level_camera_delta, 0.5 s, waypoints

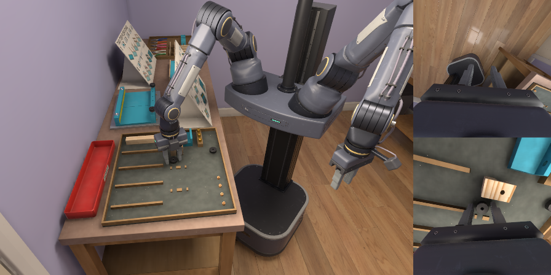R -127 689 740, 1 100 0, 91 -1 41, 39. L 390 573 517, 0 100 0, -90 0 -44, 39. Base. Camera 713, 0 62 78, 100 0 0

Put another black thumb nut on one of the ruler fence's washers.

R500494501500500500481 L500500500500500500500 B500500500
